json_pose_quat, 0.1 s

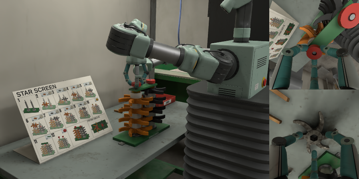R 556 -11 829, 0 0 -100, -100 -6 0, 72, tips 0 -44 147, 38 22 147, -38 22 146. L 402 232 1043, 0 0 -100, -33 -94 0, 36, tips 0 26 145, 23 -13 146, -23 -12 146. Base. Camera -349 1234 1331, 59 -77 -25, -80 -61 1
{"right": {"position": [0.556, -0.011, 0.829], "rotation": [0.001, 0.729, -0.684, -0.002], "gripper": 0.072, "thumb": [0.000, -0.044, 0.147], "index": [0.038, 0.022, 0.147], "middle": [-0.038, 0.022, 0.146]}, "left": {"position": [0.402, 0.232, 1.043], "rotation": [0.000, -0.986, 0.166, 0.000], "gripper": 0.036, "thumb": [0.000, 0.026, 0.145], "index": [0.023, -0.013, 0.146], "middle": [-0.023, -0.012, 0.146]}, "base": [0.000, 0.000, 0.000]}

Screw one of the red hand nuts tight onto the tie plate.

{"right": {"gripper": 0.073, "index": [0.038, 0.021, 0.147], "middle": [-0.039, 0.023, 0.146]}, "left": {"position": [0.403, 0.233, 1.042], "rotation": [0.000, -0.861, 0.509, 0.000], "gripper": 0.022, "thumb": [0.001, 0.006, 0.136], "index": [-0.001, 0.006, 0.131], "middle": [-0.003, -0.001, 0.136]}}
